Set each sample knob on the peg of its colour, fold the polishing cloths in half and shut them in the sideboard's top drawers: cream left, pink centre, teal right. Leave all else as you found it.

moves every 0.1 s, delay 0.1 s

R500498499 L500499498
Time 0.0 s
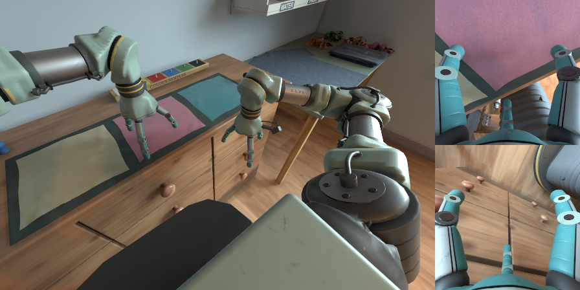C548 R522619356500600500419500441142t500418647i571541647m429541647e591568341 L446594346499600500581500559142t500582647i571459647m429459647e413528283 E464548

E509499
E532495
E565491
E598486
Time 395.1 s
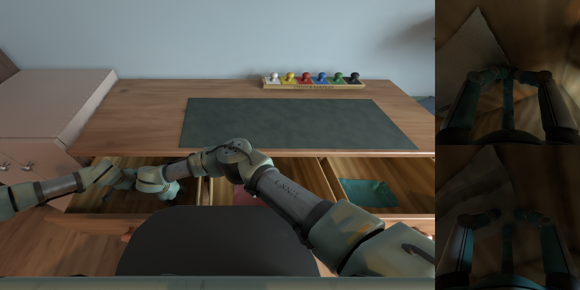C550 R453675328509597523559513420027t500479647i518510647m481511647e512588311 L404675344496593536400496499001t500510644i507497643m492497643e367586274 E500550

hold
Rm501500499
Rm502499499
hold
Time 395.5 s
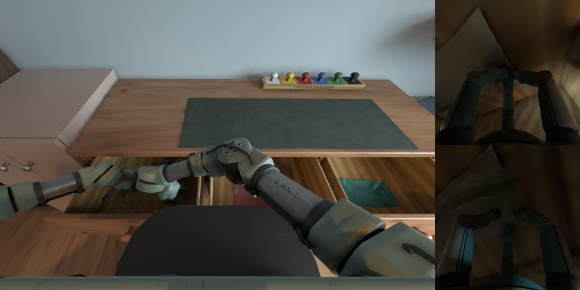C550 R453675328509597524559514421027t500479647i518510647m481511647e512588311 L404675344496593536400496499001t500510644i507497643m492497643e367586274 E500550

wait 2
R501501498
R501503497501500500500
R501503499502500500500
R502502502
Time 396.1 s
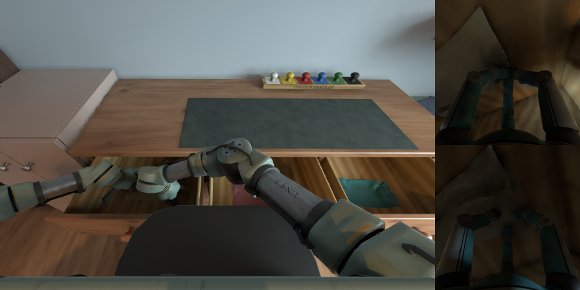C550 R453675328509597524559514420025t500479647i518510647m482510646e512589311 L404675344496593536400496499001t500510644i507497643m492497643e367586274 E500550

R504500506503500501500m498501501
R505499508504500501500
R506498510504500502500m497502502
R505497510504500502500m497502502
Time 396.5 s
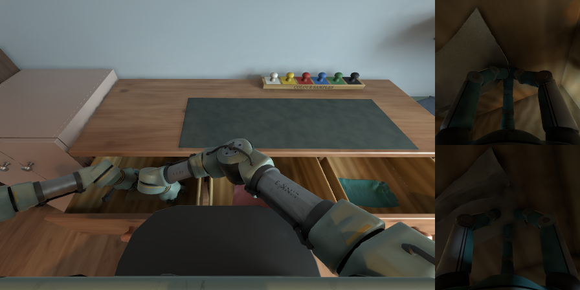C550 R453675329509596527559517421024t500479647i518510647m484509645e512589311 L404675344496593536400496499001t500510644i507497643m492497643e367587274 E500550

R505497511504500502500m496502502
R504497511504499501500
R504497511504499501500
R504497510504500501500m498501502
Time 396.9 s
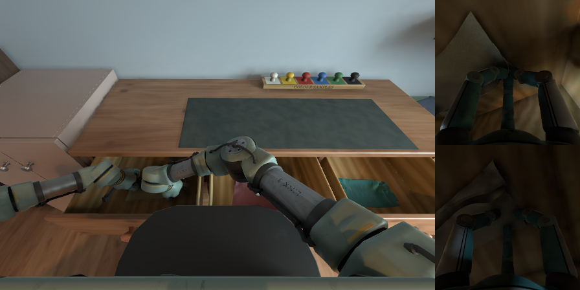C550 R455675333507595531559521422026t500479647i518510647m482511647e514588312 L404675344496593536400496499001t500510644i507497643m492497643e367586274 E500550

R504497510504500502500
R503497510504500502500m499501501
R503497508
R502497506502499501500
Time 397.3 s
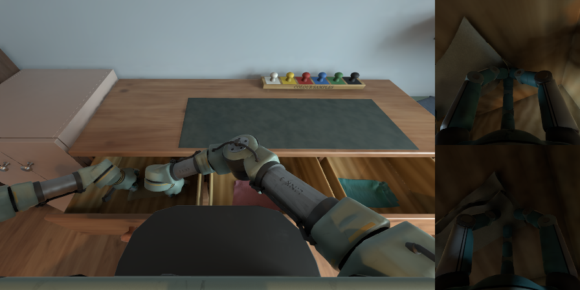C550 R456674337505594534559525423027t500479647i518510647m480511648e516588313 L404675344496593536400496499001t500510644i507497643m492497643e367586274 E500550

R502497504502499501500m500500499
R502498503m501499499
R501498502502500501500m502499499
hold
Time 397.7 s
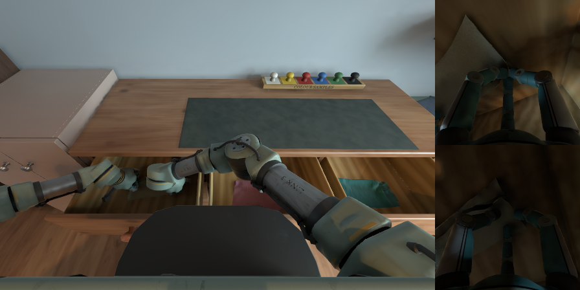C550 R456674338504593536559527424027t500479647i518510647m481511647e517587314 L404675344496593536400496499001t500510644i507497643m492497643e367586273 E500550

hold
R501499499
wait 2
R501500499
R501502498499499500500
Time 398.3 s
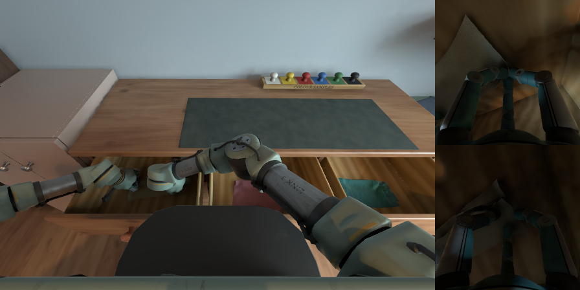C550 R456674339504593538559528424026t500479647i518510647m482511647e517588314 L404675344496593536400496499001t500510644i507497643m492497643e367586273 E500550

R501503499
R502502501500499501500
R502501503
R503500504501500502500
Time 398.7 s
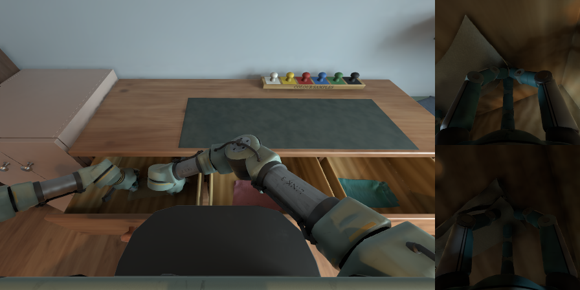C550 R456675339503593537559528424025t500479647i518510647m483510646e517588314 L404675344496593536400496499001t500510644i507497643m492497643e367586274 E500550

R502499503m498501501
hold
hold
Rm497502501
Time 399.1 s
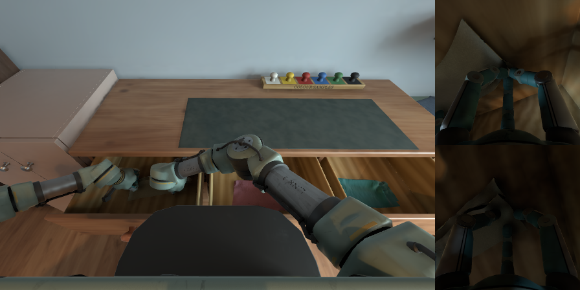C550 R456675340502593537559529425025t500479647i518510647m483509646e518588314 L404675344496593536400496499001t500510644i507497643m492497643e367587274 E500550

hold
Rm497502501
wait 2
R501496499m497502502
R500492498499501500500m496503502
R499489494498503501500
R497487491497506502500t500498500i502501500m498502500
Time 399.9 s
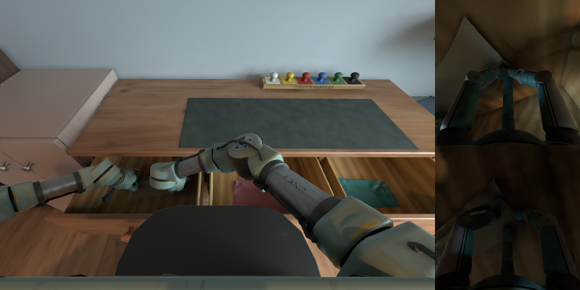C550 R456674340502593537558529424027t500479647i518510647m480512648e518588314 L404675344496593536400496499001t500510644i507497643m492497643e367586273 E500550

R495489487495511503500m500500499
R493491485494515505500t500497500i503501500m500500499
R492493483493518506500i502501500
R492493482492520507500t500498500i502501500m498500500
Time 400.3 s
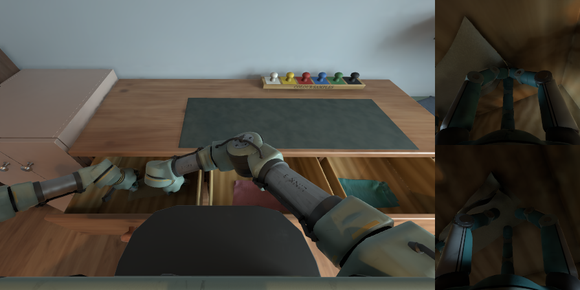C550 R454671336502595532548527416031t500476647i520511647m480512647e518587315 L404675344496593536400496499001t500510644i507497643m492497643e367586273 E500550

R492492481492520507500
R492492482492521506500t500497500i503502500m497502500
R494491484493521506500t500497500i503502500m497502500
R494490486493521505500t500497500i503502500
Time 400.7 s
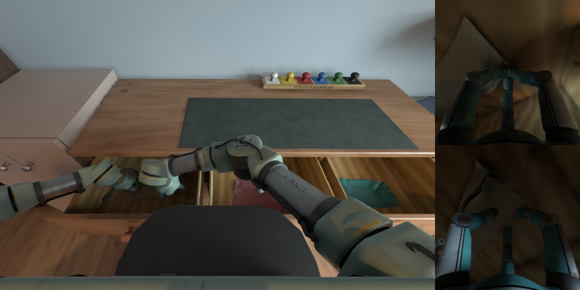C550 R451669330502597523525522406036t500474647i522513647m477513647e517588314 L404675344496593536400496499001t500510644i507497643m492497643e367586273 E500550

R496489488494521504500t500495500i505503500m495503500
R497488490494522503500t500497500i503502500m497502500
R498488491494522503500t500493500i506504500m494503500
R499487491495522502500t500497500i503502500m497501500
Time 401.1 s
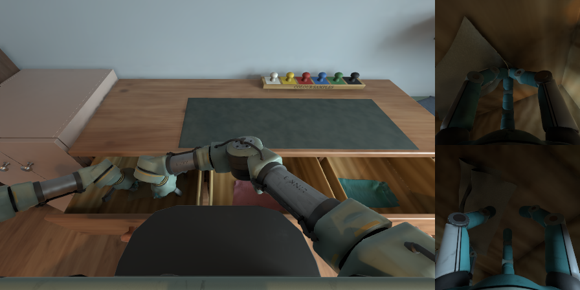C550 R449666327502599515501515401046t500469647i527515647m473516647e517589313 L404675344496593536400496499001t500510644i507497643m492497643e367586273 E500550

R499486492495522502500t500492500i507504500m493504500
R499486492495522502500t500497500i503502500m497502500
R499486492495522503500t500491500i508504500m492505500
R499487492495522503500t500497500i503501500m497502500
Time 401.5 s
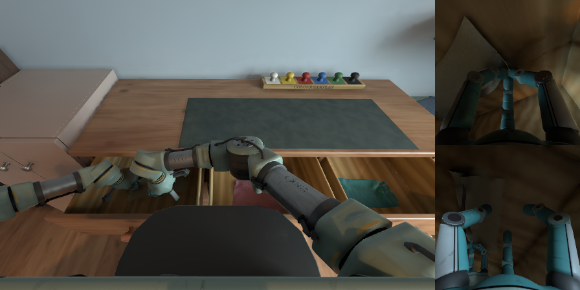C550 R449662324502600509476509403060t500462647i533519647m467519647e517588313 L404675344496593536400496499001t500510644i507497643m492497643e367586274 E500550

R500487493495520502500t500492500i507504500m493504500
R500488494495518502500t500497500i503502500m497502500e499495502
R500490495496514501500t500494500i505503500m495503500e499494502
R500493496498510501500
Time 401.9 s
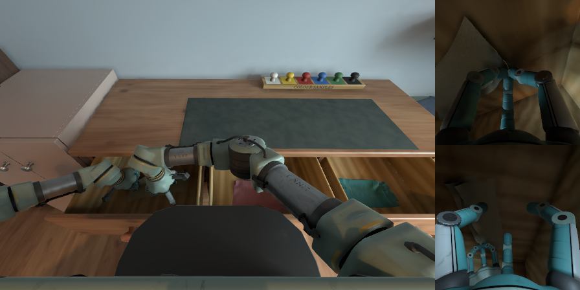C550 R448658322501600503455503411073t500455647i538522647m461522647e518588314 L404675344496593536400496499001t500510644i507497643m492497643e367587273 E500550

hold
R501497498
hold
hold
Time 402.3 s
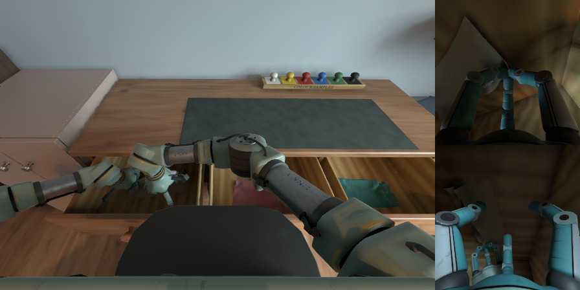C550 R448657322501600502449502414079t500452647i541524647m459524647e518587314 L404675344496593536400496499001t500510644i507497643m492497643e367587274 E500550

hold
L501497499t500487493i483509489m518509488
L501496499t500496497i494503496m508503495
L501494499t500507502i507495503m494495502
L501493499t500509503i510493504m491493504
L501490499499500500500t500519503i519488504m482488504
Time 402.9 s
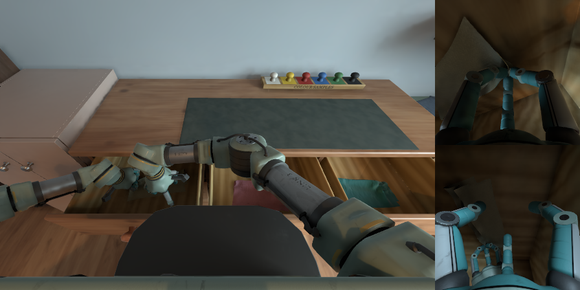C550 R448657322501600502449502414079t500452647i541524647m459524647e518587315 L404675344496593536400496499007t500514644i509495644m490495644e367586273 E500550

Rt500501500 L501488499498500500500t500513501i514492502m487492502
R501499499500499500500 L501489499498502501500t500507500i508495500
R501500499500498500500i499500500m501500500 L501492497498504501500i502499500m498499500
R501502500501495500500t500505499i493496499m507496499 L501492494497509502500t500499500
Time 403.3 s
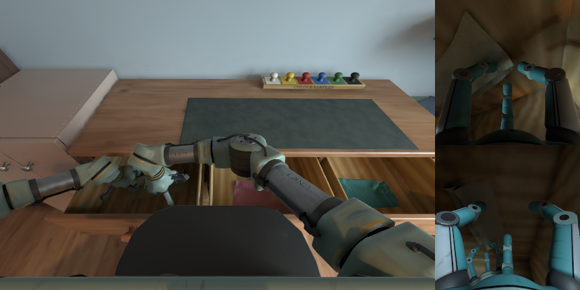C550 R448657322501600502450502414079t500452647i541524647m459524647e518587315 L404672343496594535400496500040t500528647i524486647m476486647e367585274 E500550

R501503501502493500500t500504500i497498500m503498500 L502491490496513503500m501500500
R502504502502490499500t500505499i494496499m506496499 L503489487495518504500t500496499i495503498m506503498
R502505502503489499500t500512498i487492497m513492497 L503488486494521504500t500499500i499501500m501501500
R502505503503488499500t500503500i496498500m504497500 L503488485494522505500t500496499i495503498m505503498
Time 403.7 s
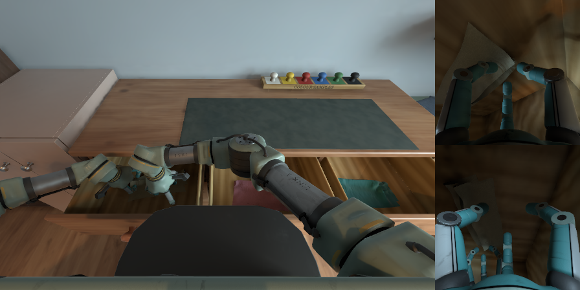C550 R448659322501600503457504410067t500458646i535520646m464520646e518587314 L404669340498595531401493515035t500526646i522487646m479488646e366582273 E500550

R502506503503487499500t500508499i490495498m510494498 L503488486494523505500t500501500i501500500m499500500
R502506503503487499500t500497501i505503501m495503501 L503491487494523505500t500500501i501500501m499499501
R502506503503487499500t500499501i502501501m498501501 L502493490495523505500t500501501m499499501
R502506503503487499500t500498501i505502502m496503502 L502495491497524505500t500496499i496502499m504502499
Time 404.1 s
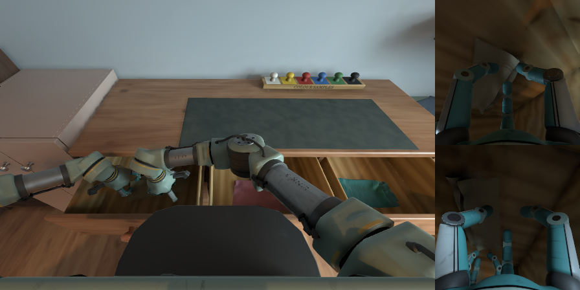C550 R449661324502600507470507405054t500463646i529517645m470517646e517587314 L405666336500597525409490540034t500526647i522488646m479488646e364578273 E500550

R502506503503487499500t500503500i500500501m501500501 L501496493498524505500t500499500i499500500m501500500
R502506502503487499500t500506499i493496499m507496499 L501498494499524506500m499500500e500494504
R502505502503487499500t500503500i497499500m503498500 L502498495499524506500m498499501e500493505
R502505503503488499500t500504500i495497499m505497499 L502499495499524506500
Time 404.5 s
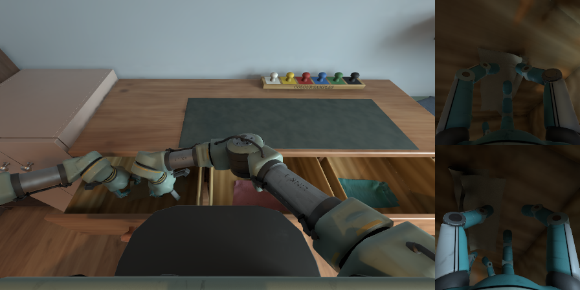C550 R449663325502599510485510402050t500466646i529516646m472516646e517587314 L405666334500598522424486563032t500524647i521488646m479488646e363576273 E500550

R502505504503488499500t500510498i489493497m512493496 L502499495499524505500t500499500i499500500m501500500
R502505504503487499500t500501500i498499500m502499500 L501500495499524505500m501500500
R503505504503487499500t500506498i492495497m509495497 L501500495499524505500
R503504503503487500500t500499501i503502502m496502502 L501500495498524506500
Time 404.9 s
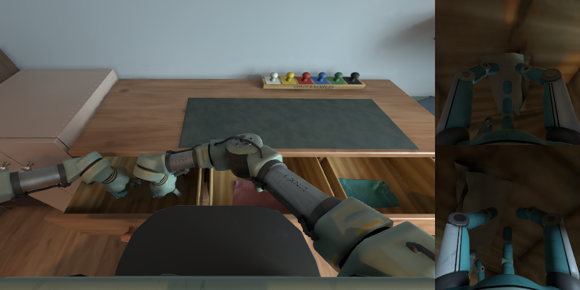C550 R449665326501599514499514401037t500471645i522513645m478512645e517587314 L406666333501598521445483581031t500524647i520488646m479488647e363574274 E500550

R504504504503487499500t500504499i496498499m504498499 L501500495498524506500t500499500m501501500
R504504504503487499500t500499501i503502502m496502502 L502500496499524506500m500501500
R505504505503488498500t500502500i496498499m504498499 L501500496499524505500
R505503506502488497500t500508498i489494496m511494496 L501500497499524505500
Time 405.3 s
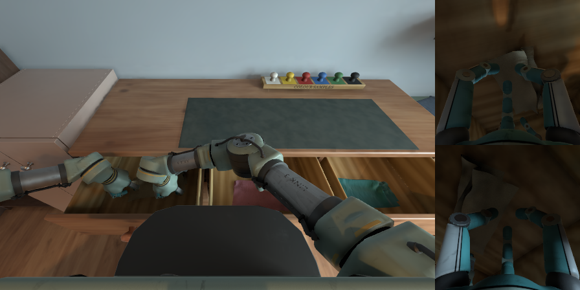C550 R450667328500599517514517402034t500473645i521512645m479512645e517587314 L406667331500598519470482593030t500523647i520488646m480489647e364573275 E500550

R506503506502488496500t500499501i500500501m500500501 L501501496499524505500t500499500m501500500
R506503506502488496500t500504499i496497499m504497499 L501501497500524505500i499501500
R507503506503488496500t500498502i506503503m494503503 L501502496500524506500
R507502506503487497500t500501500i499499500m501500500 L501501497500524506500
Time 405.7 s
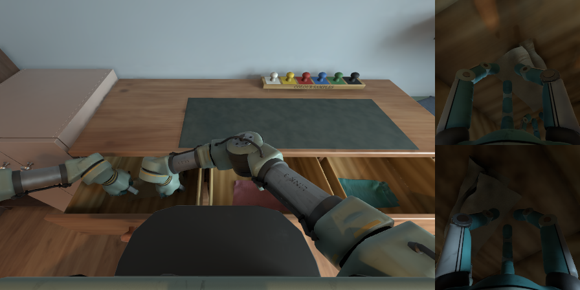C550 R452669330502598519527518405024t500477645i517509644m484509645e517586315 L406668330499598519497481598029t500522647i520488646m480489646e364573276 E500550

R507502506503487497500t500499501i503502502m496502502 L501501497500524506500e503497507
R507501507502487496500t500502499i497499499m503499499 L501501497499524505500
R507501507502488496500t500501501i501501501m499501501 L500502498499524505500t500499500
R507501507502488496500t500504499i495497498m505497498 L500502498500524505500i499501500m501501500
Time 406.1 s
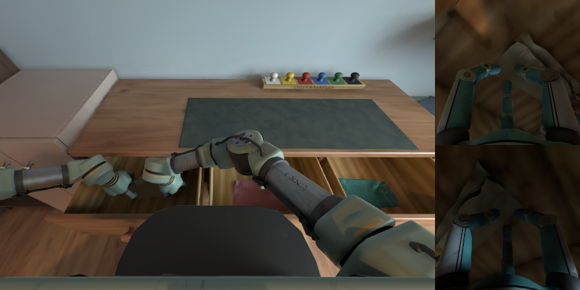C550 R454670332503597522541519411026t500477646i517510645m483510645e518585315 L406669329498598518524483595028t500522647i519489646m481489646e364572277 E500550

R507501506503488497500t500501501i501501501m499501501 L500502498500524506500
R507501506503489497500t500502499i497498499m503498499 L501501498500522505500
R506501505502490497500t500507497i492495496m509495496 L501501498500520505500t500501500
R505500504501492497500t500499501i502501501m498501501 L501500499500515504500
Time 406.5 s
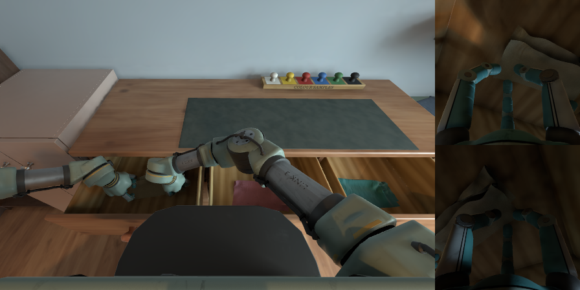C550 R456671335504597526553520418021t500480645i516509645m485509645e518584316 L406670329497598519549485586026t500521647i518490646m482489646e365571278 E500550

R504500503501495498500 L501500499500511503500
R503499501501497499500
R502499500
hold
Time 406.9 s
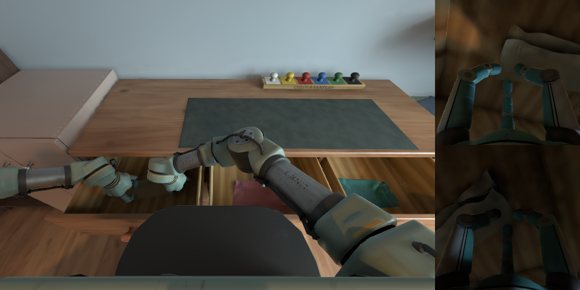C550 R457671336504596527559519421025t500479647i518510646m483510646e518584316 L406670329497598519560487579026t500522647i518490646m482490646e365571279 E500550

hold
R500500501501500500500 L501503497
R500502504502500500500 L501508496
R499504503 L501511496
R500505502 L501510498
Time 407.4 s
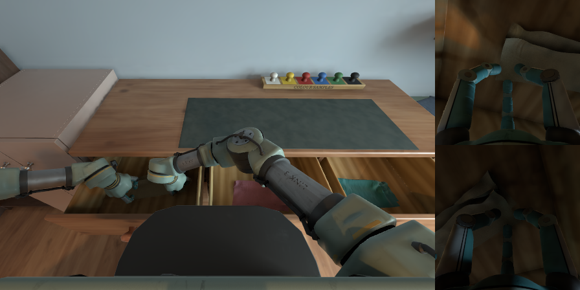C550 R457672337504596528559520422026t500479647i518510646m482510646e518584316 L406672328497598519560487579026t500522647i518490646m482490646e365572279 E500550

R500504500 L501507499
R501503500 L501504499
L501502499
R501500499
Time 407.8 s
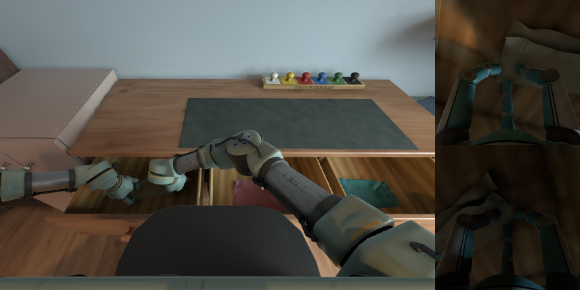C550 R457674337504596528559521422026t500479647i518510646m482510646e518585315 L406675328497598519560487579026t500522647i518490646m482490646e366574280 E500550

hold
R501499499
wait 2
R501500499 L501499499
R501501499 L501501499
R501502499
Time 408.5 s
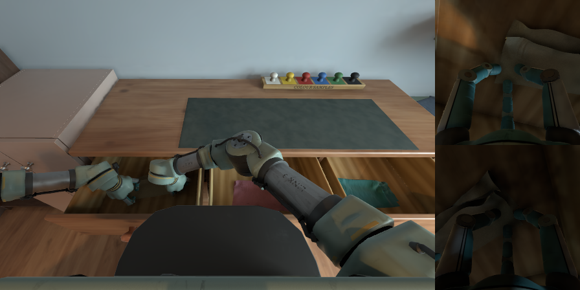C550 R457674337504596528559521422026t500479647i518510646m482510646e518586315 L406675328497598519560487579026t500522647i518490646m482490646e366574280 E500550

L500501500
R501501499 L500501499
R501500498 L500500498m499499501
R502500496499500500500 L501499496
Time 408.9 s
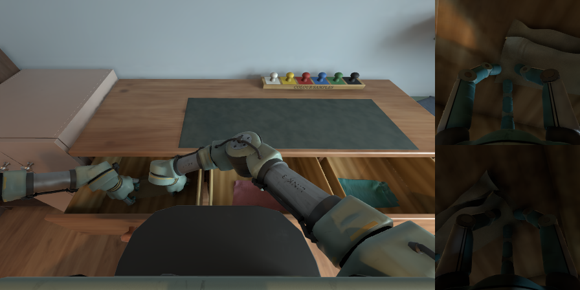C550 R457675337504596529559521422026t500479647i518510646m482510646e517586315 L406676328497598519560487579026t500522647i518490646m483490646e366574280 E500550

R502500494498500500500 L501499494499499500500
R502500491497500501500 L501500492498499500500m497498501
R502501488497500501500 L501501490497500499500
R502501486496500501500m498502501 L502501488497500499500m497497502
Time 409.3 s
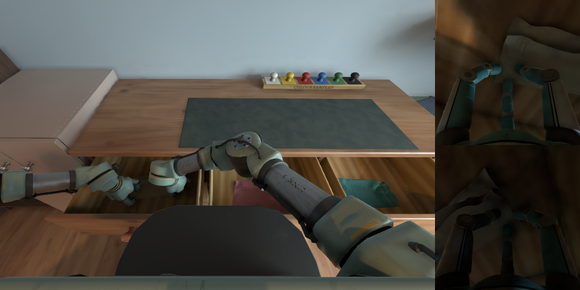C550 R457675336504596527559520422025t500479647i518510646m483509646e518587315 L406676327497598518559487580025t500522647i518490646m483491646e366574279 E500550

R503501484496500501500 L502500487496500499500m496497502
R503501484496500501500m496503502 L502500487496500500500
R503502484496500500500 L501501487496500500500m495496503
R503502484496500500500m495504503 L501501487497500500500m495496503
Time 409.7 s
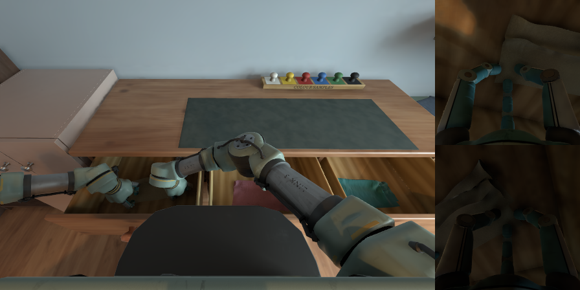C550 R458676332503597523559517421024t500479647i518510646m484509645e519587315 L407676323498599514559490580025t500522647i518490646m484491645e365574279 E500550

R503502485495500500500 L501501487497500500500m494496503
R503502485496500501500m494506504 L501501487497500500500m494495503
R502501487496500501500m493507504 L502501488497500500500m493495503
R502501489m492507504 L502500490497500500500
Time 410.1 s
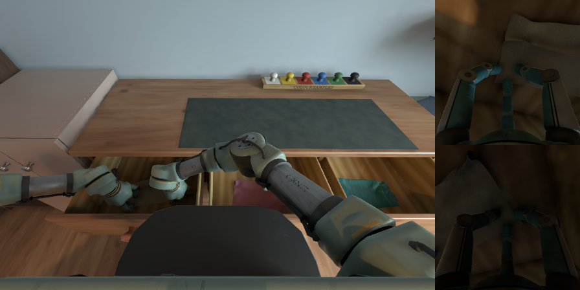C550 R458676327502598518559513420023t500479647i518510646m485507645e520588316 L407676320498599511559492580025t500522647i518490646m484491646e365574278 E500550

R502501491498500500500m491508504 L501500492m492494503
Rm490508504
Rm490509505 L500501496499500500500m493495503
Rm490509505 Lm493495503
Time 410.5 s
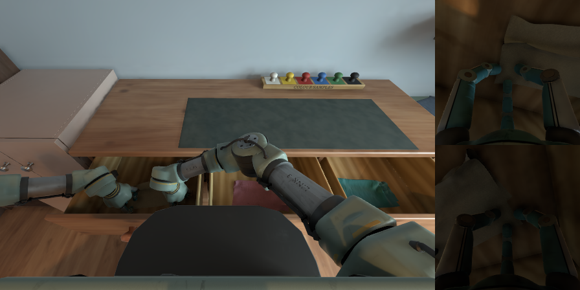C550 R458676324502599516559512420024t500479647i518510646m484508645e521588316 L407676318498600509559494580026t500522647i518490646m482489646e365574278 E500550

Rm489509505
Rm489510505
hold
Rm488510505
R501500497500500498500 L501500499m494495504
R501499497501500497500m487511505 L501499499501500501500t500502500i502499500m492494503
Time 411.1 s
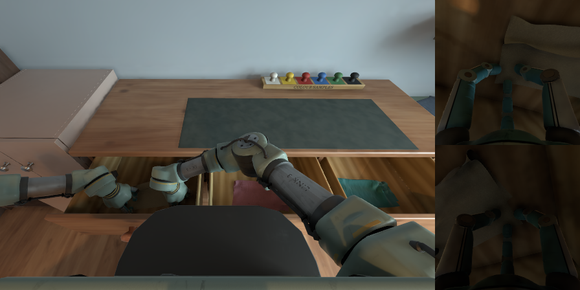C550 R458676324502599515558512420025t500479647i518510646m484509646e521588316 L407676317498600508559495580027t500522647i518490646m481489646e364574278 E500550

R500499497503500497500 L500499500m491494503
R500500497505500497500 L499500501t500504500i504498500m489493503
R501501497m489508503 L499500502500500501500t500504500i504497500m488493502
R501501496m490507503 L499500503m489493502
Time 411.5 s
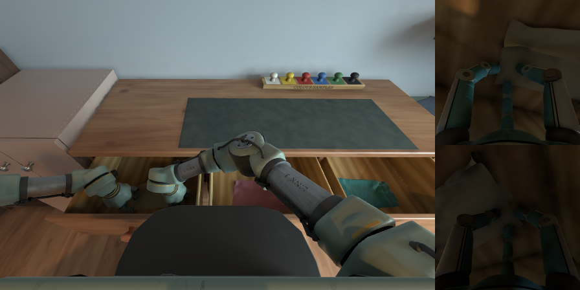C550 R458675323504598518559512420027t500479647i518510646m481512647e519587316 L407676318498600509559494580033t500525647i521488646m478487647e365573278 E500550

R502501496 L499500503t500505500i505497500m486491501
R501501495 L498500504m488493501
R502501495500500500500m491506503 L498499504499500500500t500507500i507496500m485491500
R501501494m492505503 L498499504t500504500i504498500m489494500
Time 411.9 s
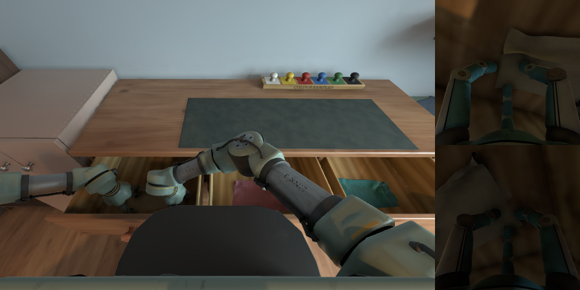C550 R458675323505598519559513420028t500479647i518510646m480513647e519587315 L406675319497600508559495580048t500530647i526485646m470482647e365573278 E500550

R502501494 L498499505t500508500i507496500m487493499
R502501493m493505502 L498499505t500505500m492495499
R502501493m494504502 L498498505t500508500i507496500m490495499
R502501493499500500500 L498498505t500506500i505497500m494497499
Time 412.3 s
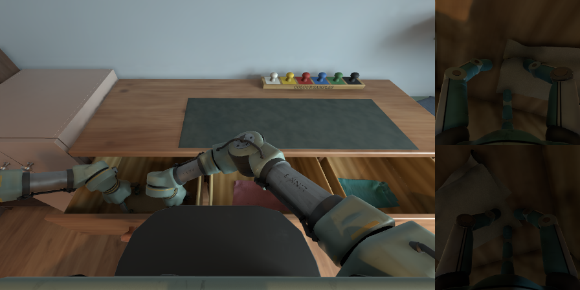C550 R458675321505598519559513420028t500479647i518510646m479512647e519587315 L406675321497600507559496580067t500538647i533481646m458475646e365573279 E500550

R502501493m495504502 L498498505500500500500t500508500i507496500m493496499
R502501493m496503502 L498499505t500506500i506497500m501500500
R501501493 L498499505t500507500i507496500m502501501
R501501494m497503502 L499499505t500505500m503502501
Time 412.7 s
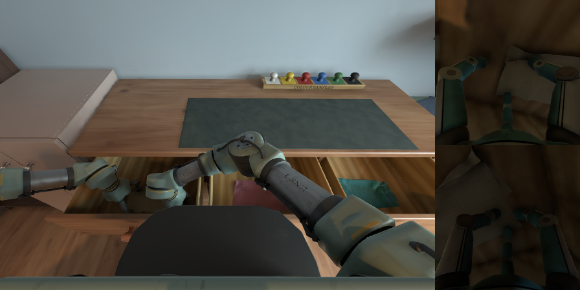C550 R459675319504598518559512420028t500479647i518510646m479512647e519587315 L405675323497600507559496580082t500547647i540477646m453472646e366573280 E500550

R501501494 L499499506t500507500i507496500m499500501
R502501494m497503502 L498500506499500500500i504498500m499500500
R502500495m497503501 L498500506t500507500i506496500m495497500
R502500496499500500500 L498499505t500504500i504498500m496498500
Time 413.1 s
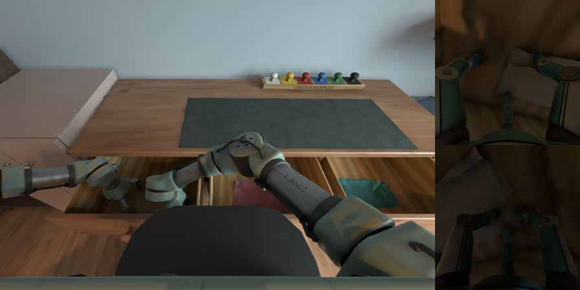C550 R458675317504598518559512420027t500479647i518510646m480511647e519587315 L404675325498600506559497580092t500554647i546473646m452472646e366573281 E500550

R502501497 L499499504t500506500i506497500m494497500
Rm497503501 L499499503m495497500
R501500498m498503501 Li503498500m496498500
R501500499
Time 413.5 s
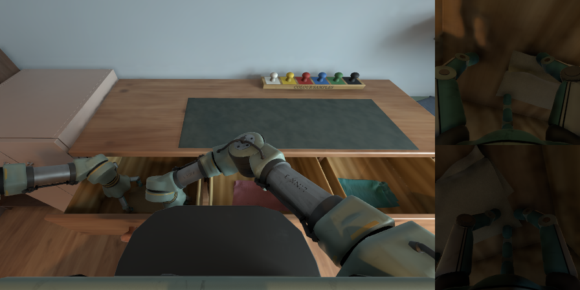C550 R459675316504598517559511420027t500479647i518510646m481511647e520587315 L403676326498600505559497580105t500560647i552470647m446469646e367573282 E500550

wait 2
Rm498503502 Lm500500501
R501499499501500500500
R501498500502500500500 Lm500501501
R501499501 Lm500501500
R501500502502500499500m498502501 Lm501501500
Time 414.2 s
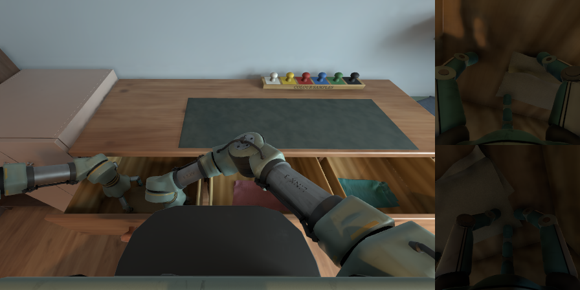C550 R459675316504598517559512420027t500479647i518510646m481511647e519587315 L403675326498600505559497580107t500561647i553470647m446468647e367573282 E500550

R502500503 Lt500499500i498501500m500501500
R502500505502500499500 Lt500495500i493504500m506503500
R502499507 Lt500491500i488507500m511506500
R501499509502500500500m499500500 Lt500492500
